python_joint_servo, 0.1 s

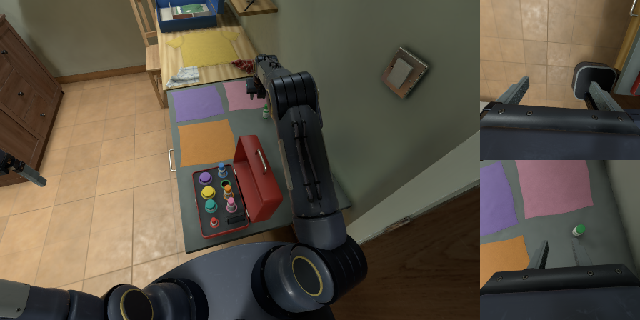R joints -9 61 -34 51 10 44 0, 742 -288 948, 44 -9 -89, -19 -98 0, 42. L joints 21 14 -6 82 -17 75 -23, 419 460 1073, 0 0 -100, 0 -100 0, 110. Torso joints 530. Base. Head -15 55. Camera 43 -18 1533, 55 -15 -82, -26 -97 0
right.servo_j([-0.163, 1.061, -0.591, 0.883, 0.171, 0.760, -0.006])
right.gripper.move(0.042)
left.servo_j([0.358, 0.251, -0.105, 1.435, -0.295, 1.309, -0.403])
left.gripper.move(0.110)
torso.move(0.530)
base.move(0.000, 0.000, 0.000)
head.move(-0.264, 0.961)

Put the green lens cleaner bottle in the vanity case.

right.servo_j([-0.045, 1.135, -0.565, 0.696, 0.184, 0.834, -0.040])
